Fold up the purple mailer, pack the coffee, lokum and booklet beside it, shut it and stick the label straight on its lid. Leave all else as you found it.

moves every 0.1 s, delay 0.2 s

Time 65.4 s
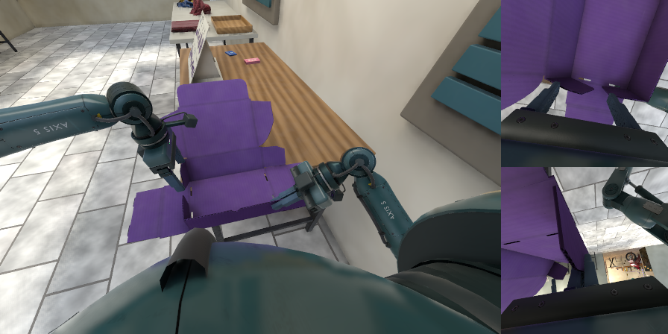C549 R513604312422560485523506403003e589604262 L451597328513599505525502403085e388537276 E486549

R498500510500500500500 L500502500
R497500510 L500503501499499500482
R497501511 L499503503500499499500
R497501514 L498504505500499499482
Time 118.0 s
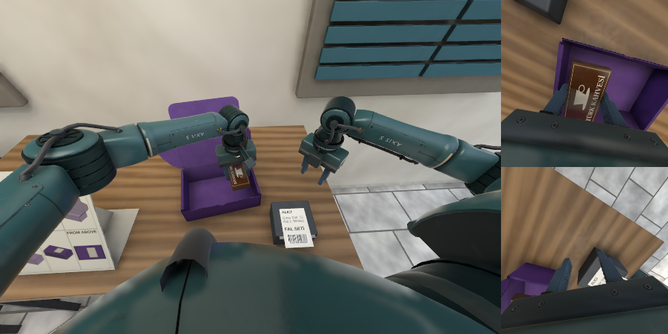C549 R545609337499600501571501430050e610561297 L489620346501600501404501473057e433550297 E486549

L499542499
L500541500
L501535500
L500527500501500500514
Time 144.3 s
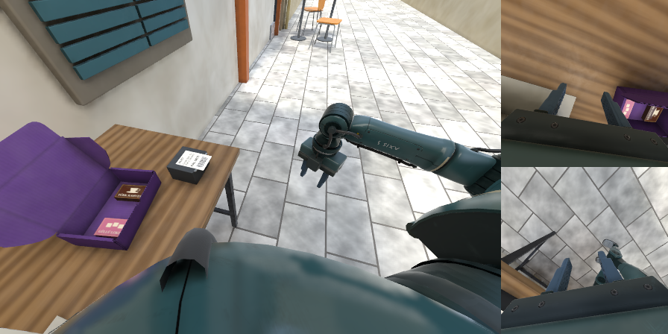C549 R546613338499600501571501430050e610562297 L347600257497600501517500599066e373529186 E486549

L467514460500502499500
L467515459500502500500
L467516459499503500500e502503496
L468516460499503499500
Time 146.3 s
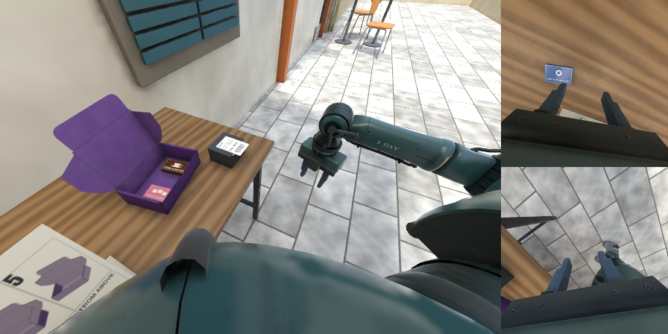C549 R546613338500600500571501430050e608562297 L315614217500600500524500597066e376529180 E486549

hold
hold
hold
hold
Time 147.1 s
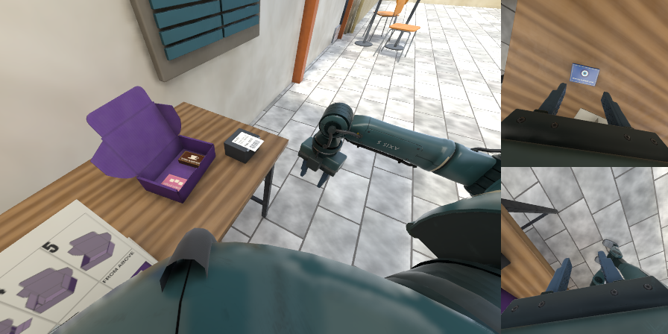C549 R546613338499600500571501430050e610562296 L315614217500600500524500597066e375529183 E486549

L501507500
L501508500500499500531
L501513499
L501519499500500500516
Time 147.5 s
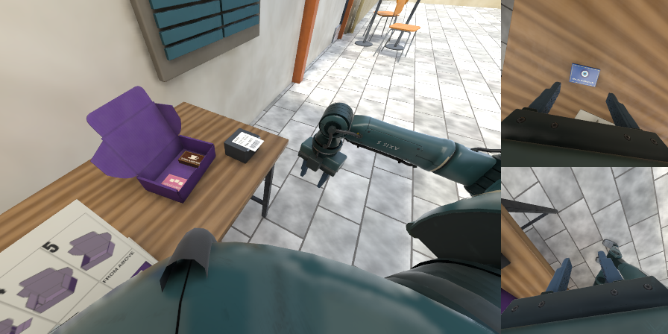C549 R546613338499600500571501430050e610562296 L315617217500600500524500597094e375530184 E486549

L501528500
L500532500
L499521500
L499508500
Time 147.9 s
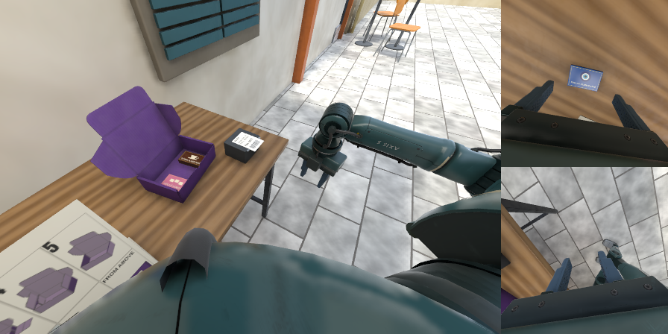C549 R546613338499600500571501430050e610562296 L315628217500600500524500597110e372532188 E486549

hold
hold
L501519502500500500497
L502537503500500500492
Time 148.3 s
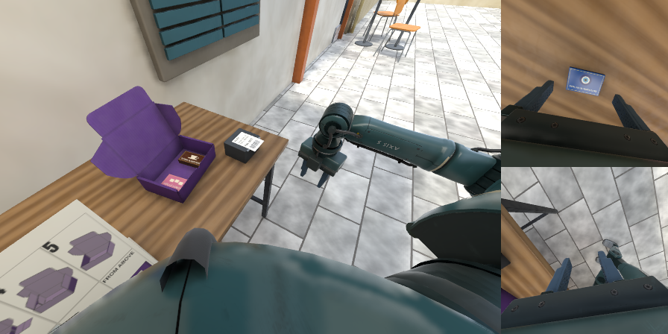C549 R546613338499600500571501430050e610562297 L315630217500600500524500597110e371533190 E486549

L501538502
L500527500
L500514499
L500504499
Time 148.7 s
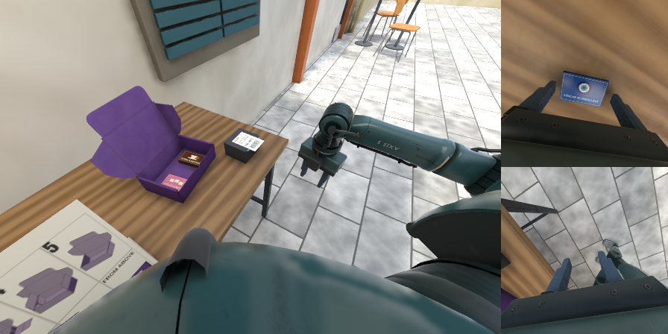C549 R546613337499600500571501430050e610562296 L316644218500600500524500597102e368538199 E486549

hold
L500500500500500500487
hold
hold
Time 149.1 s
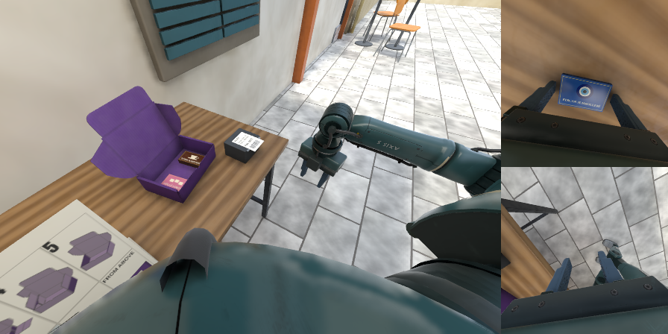C549 R546613338499600501571501430050e610562297 L316645218500600500524500597096e368539200 E486549

hold
L500500501500500500486
hold
hold
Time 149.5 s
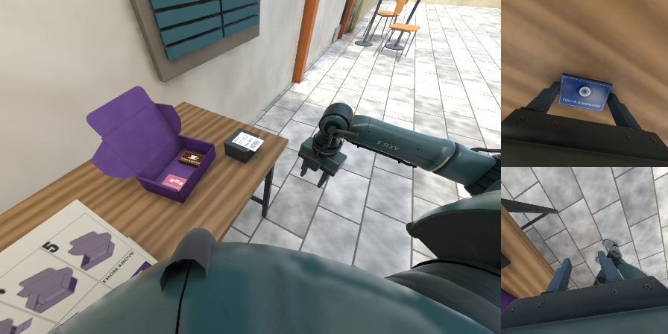C549 R546613338499600500571501430050e610562297 L316645218500600500524500597085e368539200 E486549

hold
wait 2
L500498500
L501485500
L501471499
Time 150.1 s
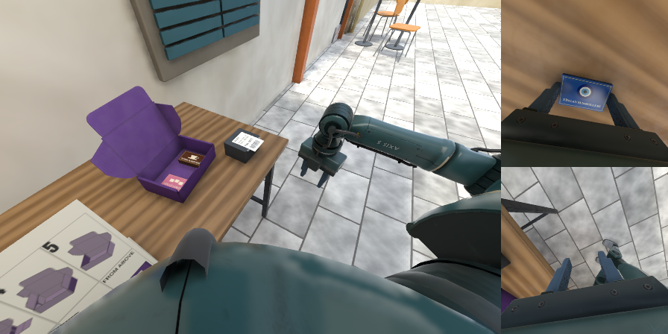C549 R546613338499600500571501430050e610562296 L316645218500600500524500597085e368538200 E486549

L500465498
L499468499e508491480
L499480500e505496488
Le501501496
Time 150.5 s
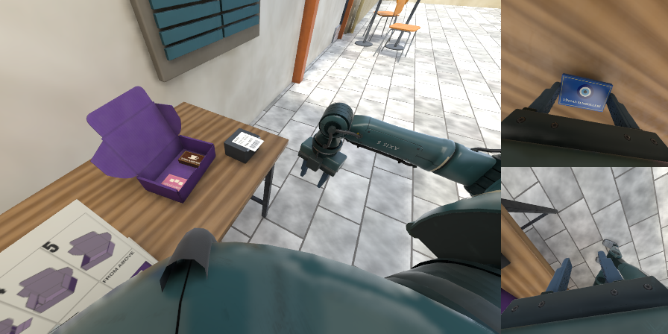C549 R546613338499600500571501430050e610562297 L316632218500600500524501597085e371533190 E486549

hold
L500500500
hold
L500497501
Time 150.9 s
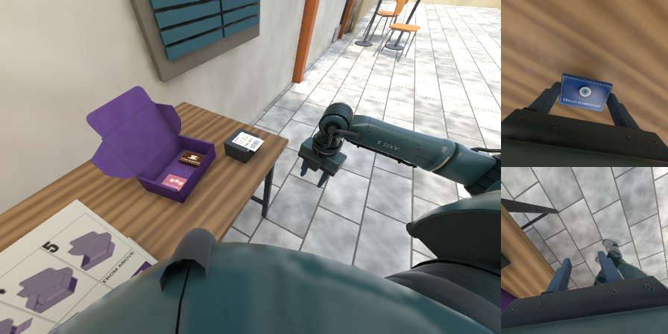C549 R546613338499600501571501430050e610562297 L316630218500600500524500597085e372534189 E486549

L502481507500503501500
L505464513500506502500
L507455517500507503500
L509455520500508503500
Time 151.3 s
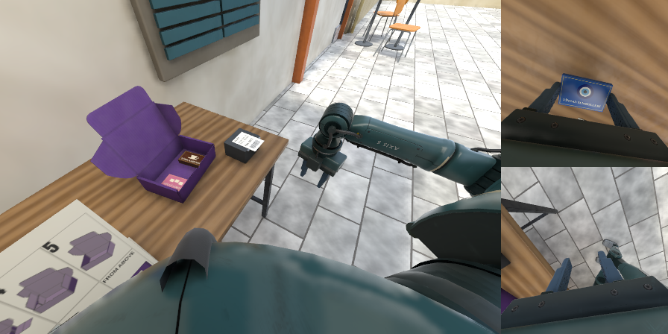C549 R546613338499600500571501430050e610562296 L317622221498600500528501596085e374531185 E486549

L513458524500510503500e508492488
L518460527500512503500e507496489
L521463530500513503500
L522467533500514504500
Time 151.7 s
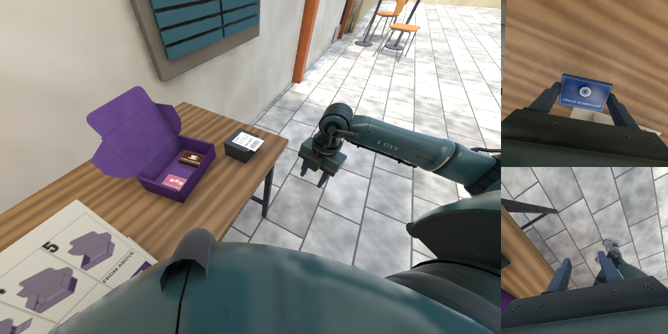C549 R546613338499600500571501430050e610562297 L322603231493600500542503591085e377527180 E486549

L524470536501515504500
L525472537501515504500
L526472538501516504500
L525472537500515504500
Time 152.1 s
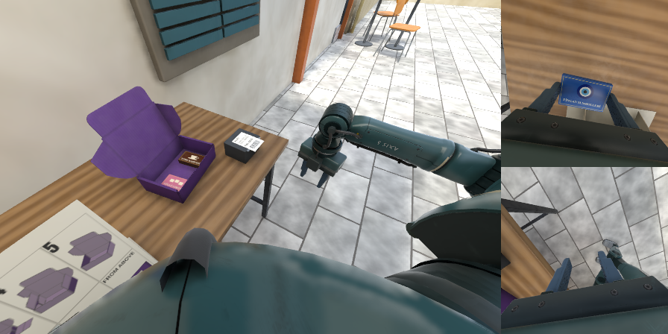C549 R546613338499600501571501430050e610562297 L332590246487599503560506580085e377526180 E486549

L526472536501515504500
L528473535501516504500e491509515
L530477535500517503500
L533480537500518503500
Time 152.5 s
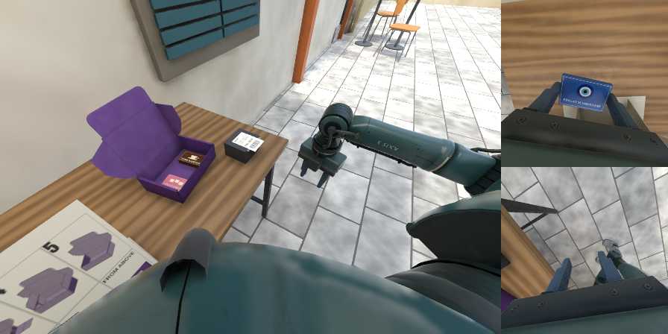C549 R546613337499600500571501430050e610562297 L343577261481598508577510564085e374528185 E486549

L537485535500518502500
L541489534501519502500
L543493532500519502500
L544496530500519501500
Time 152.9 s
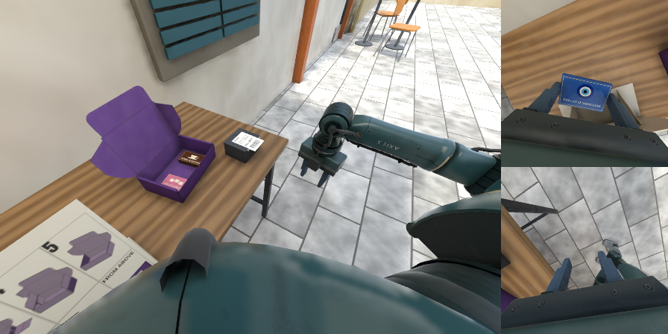C549 R546613338499600500571501430050e610562297 L359570277480597513591513540085e369532196 E486549

L546498530500519500500
L546499528500519500500
L546499527499519500500
L547500527499519501500e497508545
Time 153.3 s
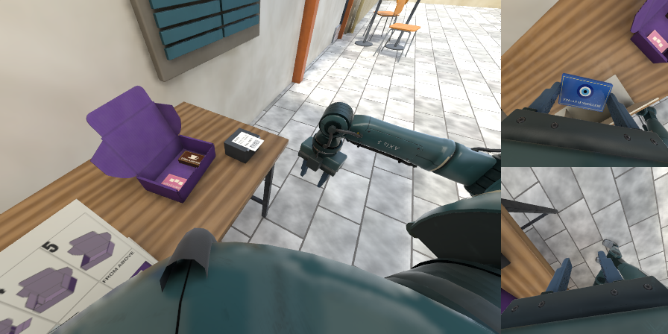C549 R546613338499600501571501430050e610562297 L378569290483597518598515513085e365537211 E486549

L547501527499519501500
L547501526499520500500
L547503525499520500500
L547504527498520500500
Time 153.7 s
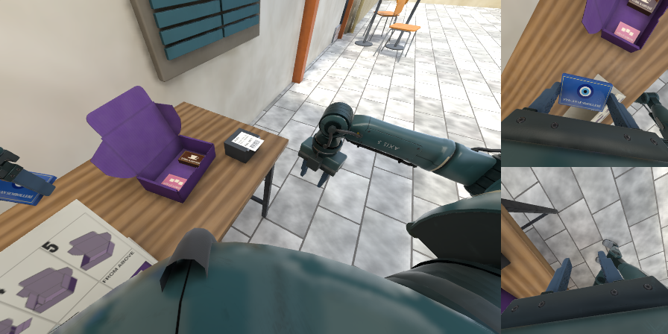C549 R546613338499600501571501430050e610562297 L398569301488597520598516484085e366540231 E486549

L547506527497520500500
L548508526497520500500e518501547
L547510525497520500500e520495543
R500498500 L546510524496520500500e523498542
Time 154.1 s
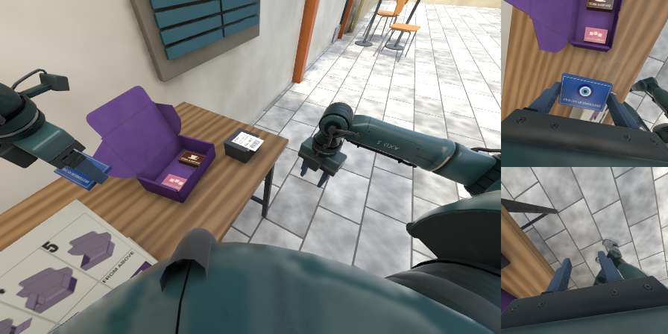C549 R546613337499600501571501430050e610562296 L419572313493598519588515455085e372543253 E486549

R500485500 L547511526495521500500e529500544
R500471501 L546511527495521500500e531494541
R501465501 L545511526495521501500e533492538
R501464500 L546512525495521501500
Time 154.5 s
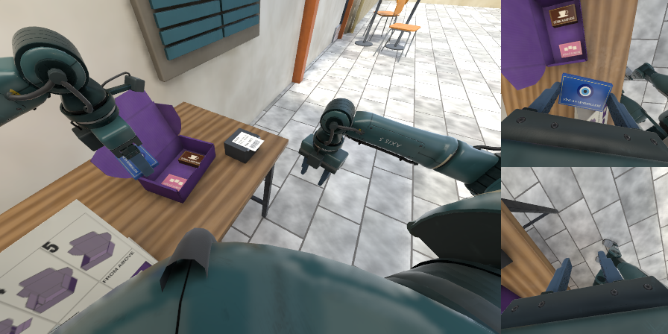C549 R546607338499600501571501430050e610561297 L439577324498599513570511430085e384542271 E486549

R501463500 L546514525495521501500
R501464500e499485507 L544514524495521500500
R500465500e499479508 L543514524495521500500
R499467501e499477508 L540512523495520500500
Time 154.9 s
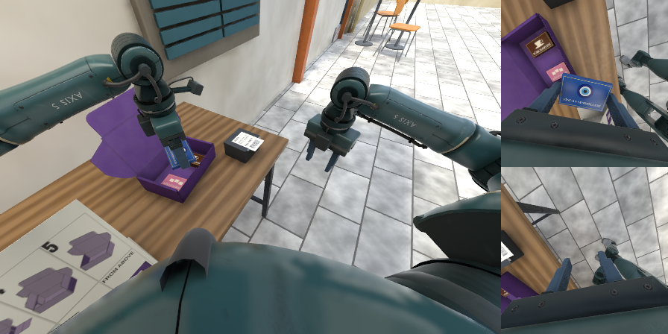C549 R546591338499600501571501430050e609555300 L459582335499600505544505411085e401541287 E486549

R499480501e499486505 L526507515498512500500
L509502506500504500500
R499500499 L499500501
hold
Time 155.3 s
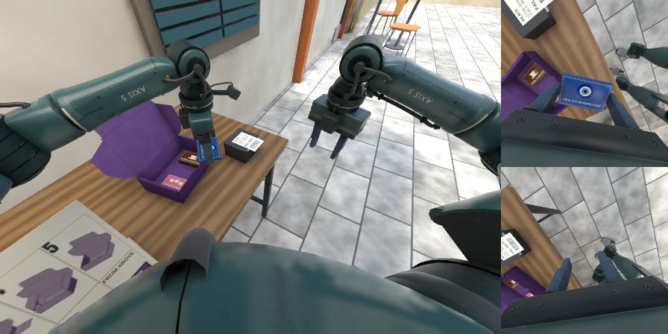C549 R546582338499600501571501430050e609550302 L470586342499600500527501404085e414541293 E486549

hold
hold
B501499501
B501497503
B502494507
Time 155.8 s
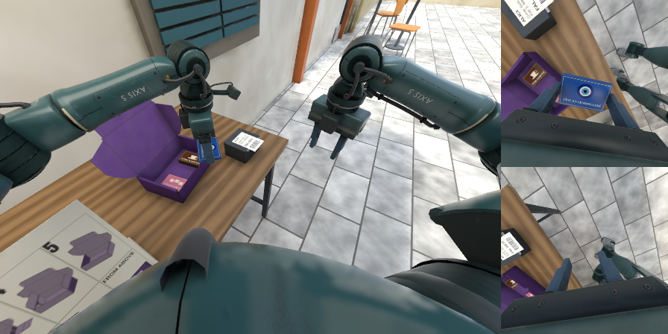C549 R546582338499600500571501430050e609550302 L470586342499600501527501404085e414541293 E486549

B504491511
B506488515
B507485519
B508482523
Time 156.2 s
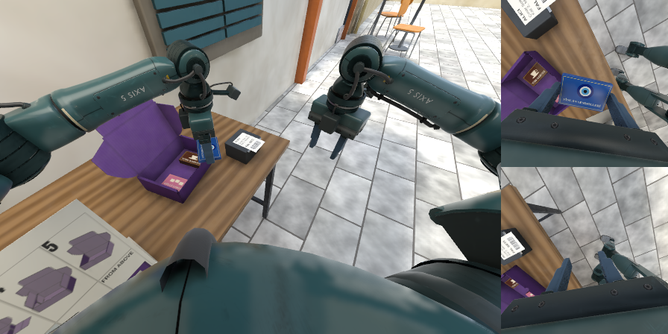C549 R546582338499600501571501430050e609550304 L470586342499600501527501404085e414541293 E486549

B510479527
B511477530
B512475533
B513472535
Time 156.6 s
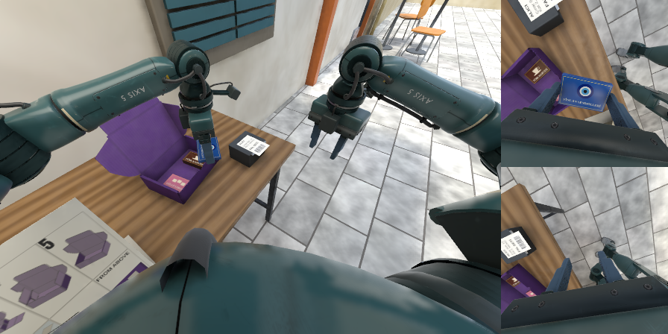C549 R546582338499600501571501430050e609550304 L470586342499600501527501404085e414541293 E486549

B514470538
B515468541
B516467542
B517466544
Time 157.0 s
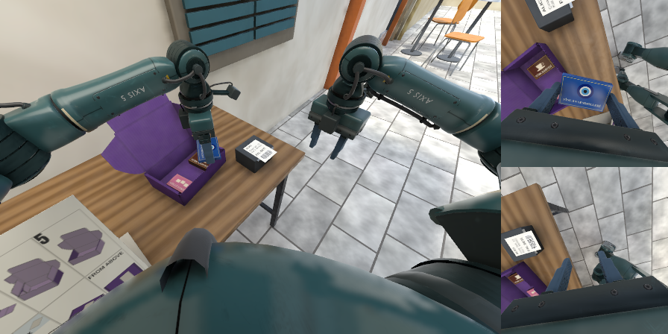C549 R546582338499600500571501430050e609550305 L470586342499600501527501404085e414541293 E486549

B518464547
B518463548
B519462549
B519462549
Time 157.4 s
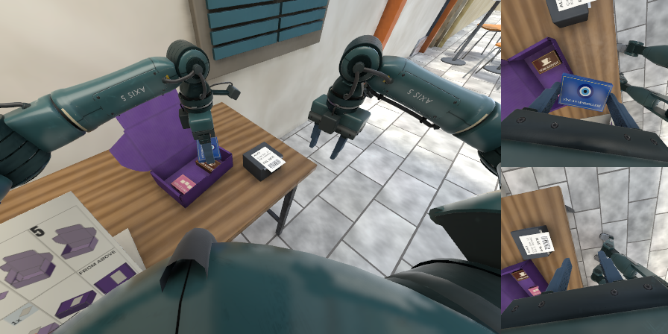C549 R546582338499600500571501430050e610550306 L470586342499600501527501404085e414541293 E486549

B519461551
B519461550
B519461550
B519461550
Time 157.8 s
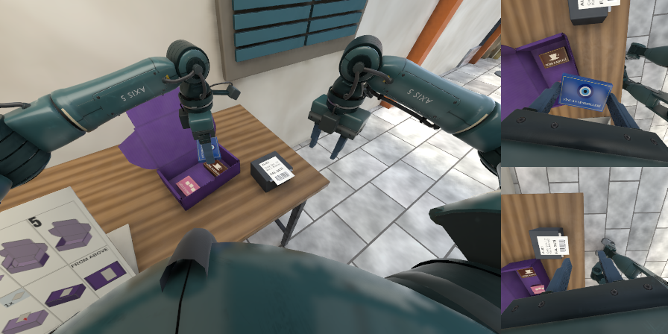C549 R546582338499600500571501430050e609550305 L470586342499600500527501404085e414541293 E486549

B519462549
B518463548
B518465547
B517465545
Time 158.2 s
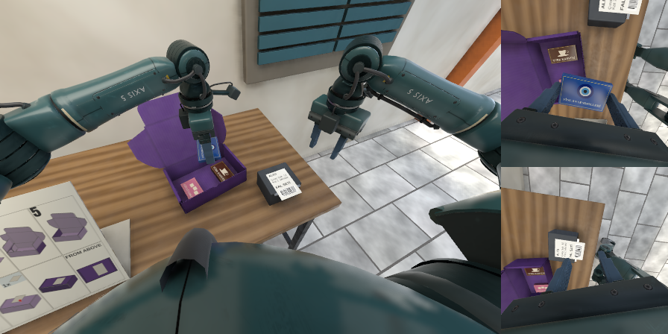C549 R546582338499600500571501430050e609550305 L470586342499600501527501404085e414541293 E486549

B516466544
B515468541
B514470538
B514472536
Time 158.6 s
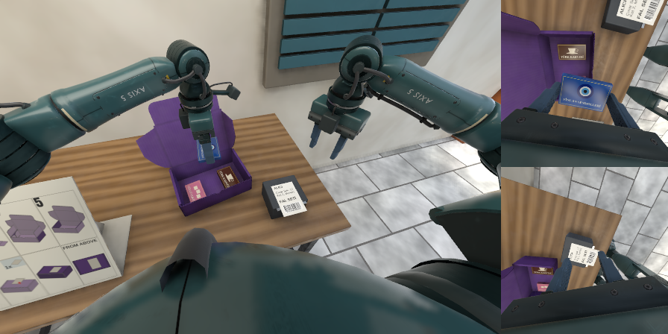C549 R546583338499600500571501430050e609550305 L470586342499600500527501404085e414541293 E486549

B512475533
B511477530
B510479526
B508482523
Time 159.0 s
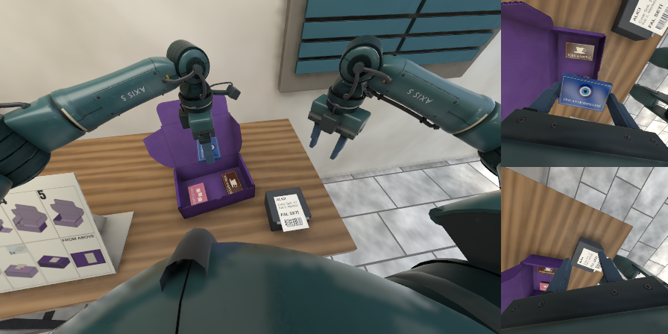C549 R546583338499600500571501430050e609550304 L470586342499600500527501404085e414541293 E486549

B507485519
B505488516
B504491512
B503494508
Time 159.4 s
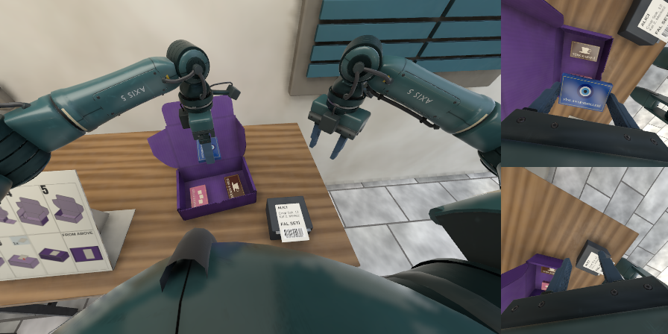C549 R546582338499600500571501430050e609550303 L470586342499600500527501404085e414541293 E486549

B502497504
hold
hold
hold
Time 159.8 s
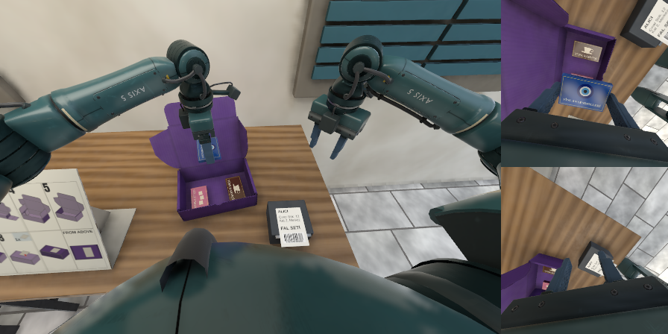C549 R546582338499600500571501430050e609550302 L470586342499600500527501404085e414541293 E486549

R500502500 L500502500
R500507500e500507500 L500507500e500507500
R500514500e500515500 L500514500e500515500
R500521500e500520500 L500520500e500520500
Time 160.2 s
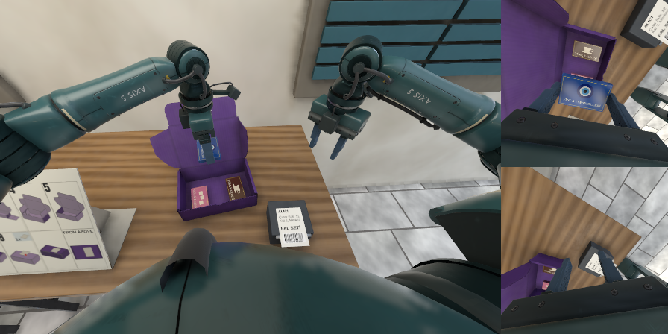C549 R546583338499600501571501430050e609551302 L470586342499600501527501404085e414542293 E486549

R500525500e500522499 L500525500e500522500
R500523500e501520499 L500524500e500521500
R500521500e500520500 L500521500e500520500
R500520500e500520500 L500520500e500520500
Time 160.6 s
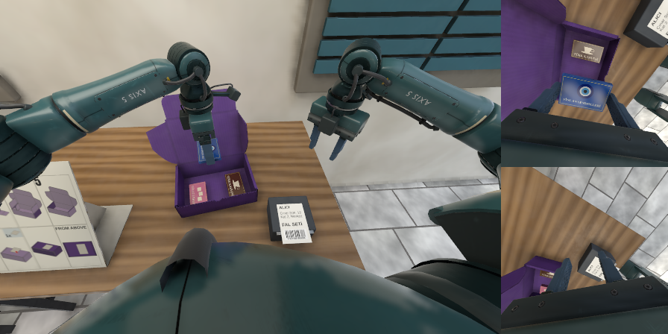C549 R546584338499600500571501430050e609551302 L470588342499600500527501404085e414544293 E486549

R500520500e500520500 L500520500e500520500
R500519500e500519500 L500519500e500520500
R500519500e500520500 L500519500e500519500
R500519500e500519500 L500518500e500519500
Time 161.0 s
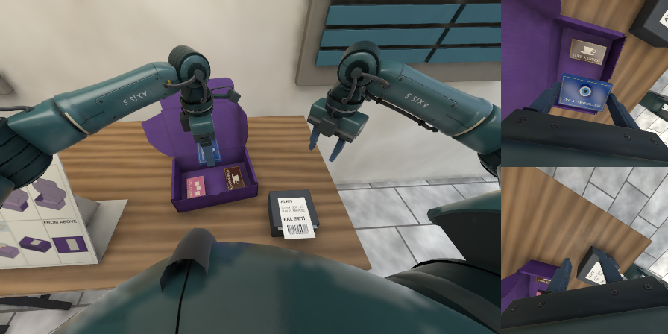C549 R546584338499600501571501430050e609551302 L470588342499600500527501404085e414544293 E486549

R500518500e500519500 L500517500e500518500
R500518500e500518500 L500518500e500518500
R500518500e500518500 L500518500e500518500
R500517500e500517500 L500517500e500518500
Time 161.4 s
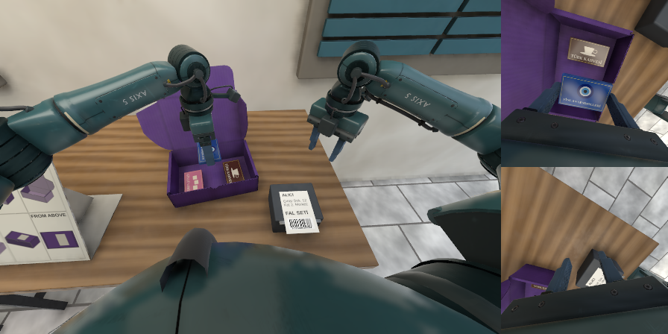C549 R546584338499600501571501430050e609551302 L470588342499600501527501404085e414543293 E486549

R500513500e500516501 L500513500e500516500
R500507500e499512501 L501508500e501510501
hold
L500499500
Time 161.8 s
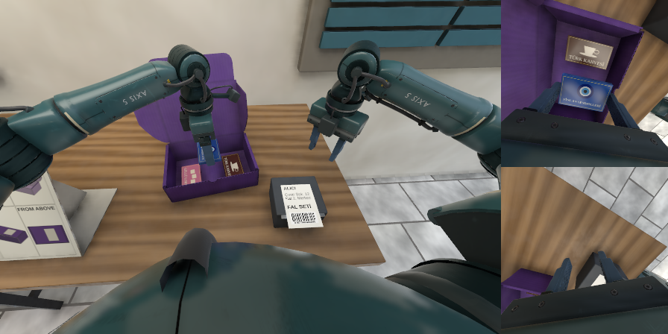C549 R546583338499600501571501430050e609550302 L470587342499600500527501404085e414542293 E486549

R500501500
hold
L500501500
L497509500
L494519501
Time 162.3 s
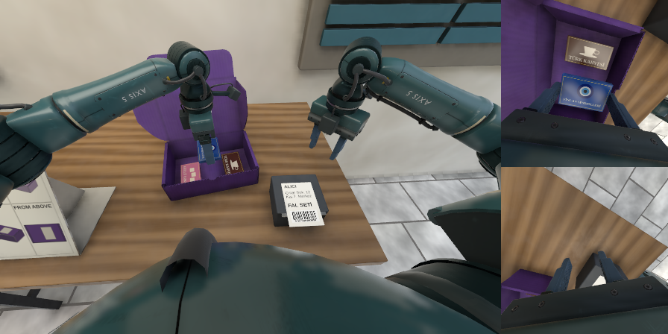C549 R546583338499600500571501430050e609550302 L470587342499600500527501404085e414542293 E486549

L494529501
L497534501500499500500
L499537500
L500535500
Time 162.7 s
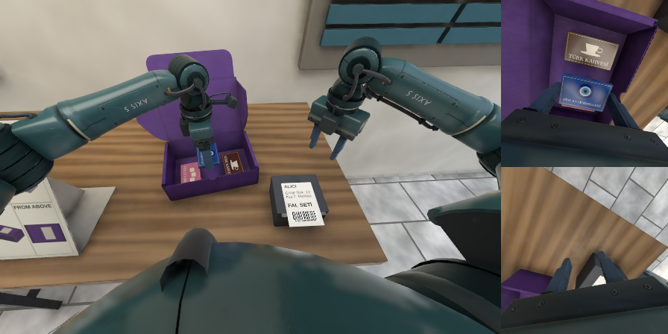C549 R546583338499600500571501430050e609550302 L468596342499600500527500404085e412547292 E486549

L500530500
L500522500
L500512500
L500505500500500500514
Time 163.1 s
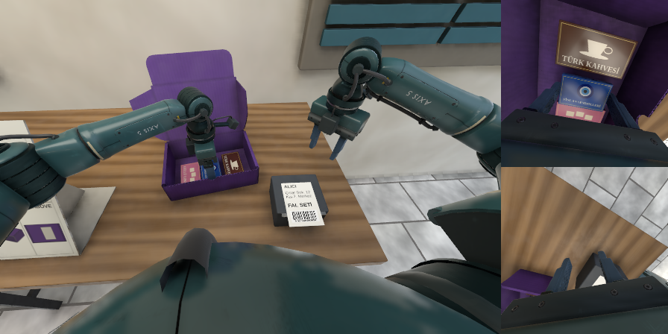C549 R546583338499600500571501430050e609550302 L468610342499600500528500404085e413553291 E486549

L500501500500500500509
hold
hold
hold
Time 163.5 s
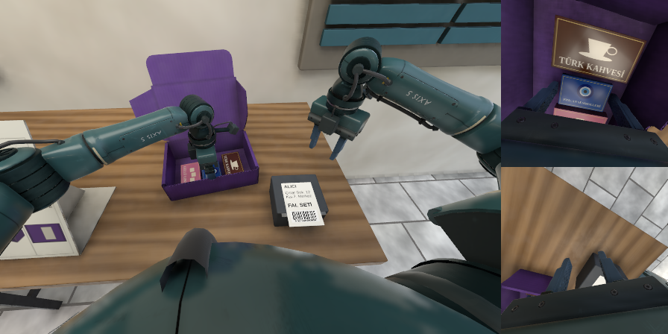C549 R546583338499600500571501430050e609550302 L468612342499600500528501404094e413554291 E486549

hold
R492492503500511501503e497493506 L500480500
R484484506500522502497e491487513 L500460500
R479483507499528503500e488484515 L500451500
R479487507499530503497e487487514 L499453500500500500497
R479490508499531503500 L495455500
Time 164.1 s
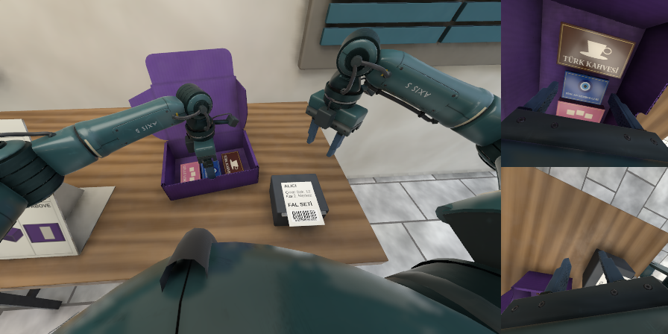C549 R541578340497600501555502416047e606545306 L468600342499600501528501404094e412547292 E486549

R478491508500531503500 L487458499500500499487
R477490509500530503500e484493513 L471468498501500498500
R476489510500531503497e485489512 L457478496501500498481
R475489511500531503500e482491513 L449484496501500497500
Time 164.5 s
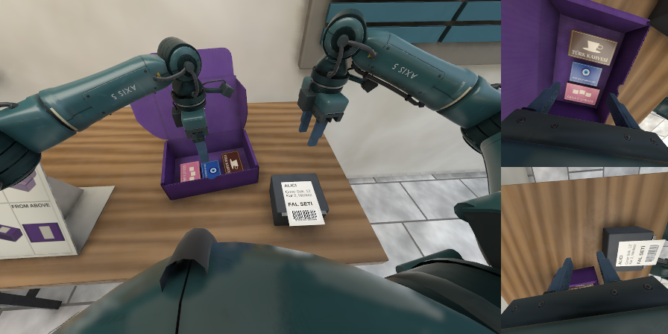C549 R532573343494600502512502401045e599542312 L464581342500600501528501404078e407539290 E486549

R474490511500531503500e481492513 L447487496501500497482
R472490512501531503500e477494514 L446489497501500497500
R471487514501531503500 L447489501502500497489
R469486516501531503500 L449489510502500497500
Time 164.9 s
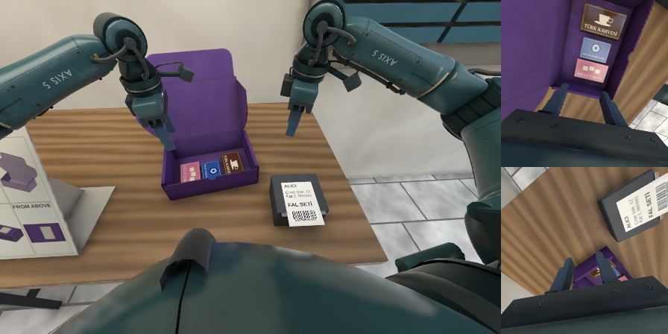C549 R522569348491599505467502406042e591539318 L442574340505600503528502404051e392538280 E486549

R468486518502531503503e471480512 L452489521501500498500e494497493
R467486519503530502500e485484505 L458489531501500498497e505492505
R468486520503529502495 L466490536501500498500
R469491525501524501500 L482492538502500498500
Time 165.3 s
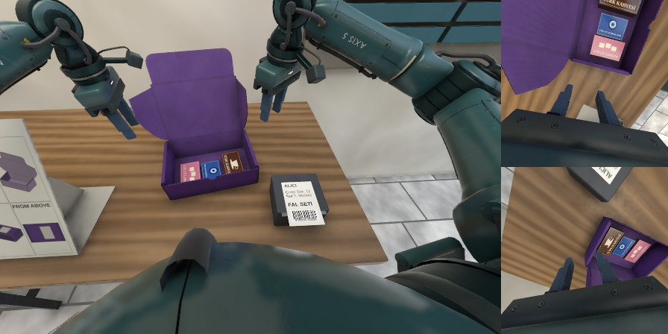C549 R508563355491599512428501431045e578532323 L421570346509599506528503404041e389535277 E486549

R473497529501518501494 L500496537501500499496
R482503526501509501500 L513497526501500500500
R489506522501503501497 L520499513501500501497
R492506518 L520499505
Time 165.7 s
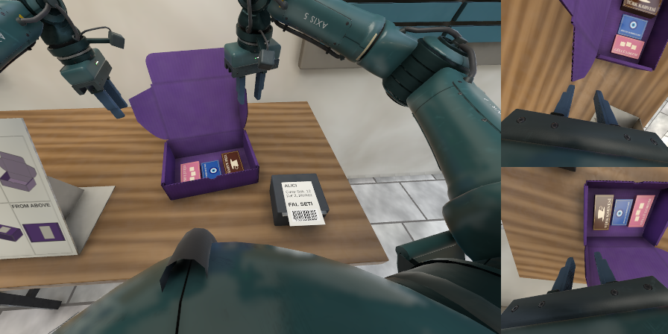C549 R496560365494599516410501457037e563529326 L415566361513599507528503404037e400531286 E486549

R493506516 L519500504
R496505511 L513500503
R499502504
hold
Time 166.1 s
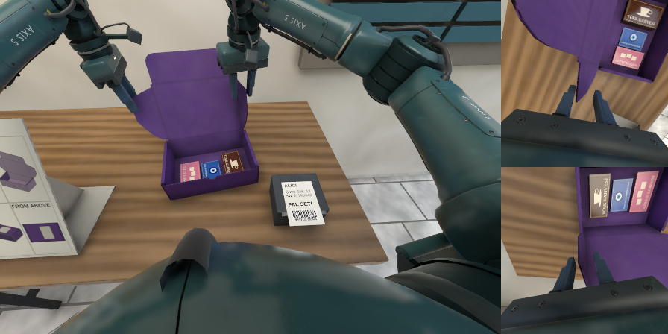C549 R493562373493598516409501458034e558530327 L423566364512599507528504404034e403531288 E486549

hold
hold
hold
R503501491499500499490 L502499495499500499489
R506502481498501499480 L503498489499500499478
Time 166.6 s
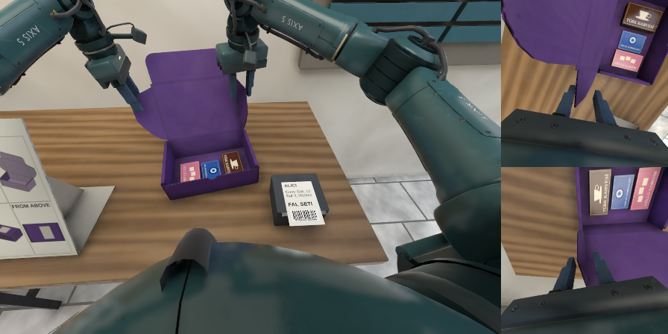C549 R492563373493598517409501458034e558530327 L423566364512599508528504404034e403531288 E486549

R507503477498501499500 L504498486499501500500
R506503479498501500500 L504498487498501500475
R504502487498500500500 L504499487
L504499487498500500500
